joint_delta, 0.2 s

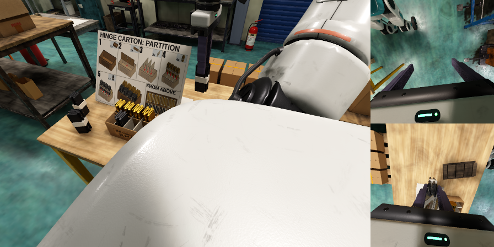R joints 26 138 -48 103 -50 73 158, 223 -592 227, -1 0 -100, 4 100 0, 32. L joints -6 123 21 89 123 -102 10, 376 462 346, 0 0 -100, 0 100 0, 128. Torso joints 383. Base. Head -70 46. Camera 98 -76 503, 24 -65 -72, -94 -34 0

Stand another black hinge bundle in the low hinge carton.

R515503526536494507454468 L501499499501499500500500 B500500500
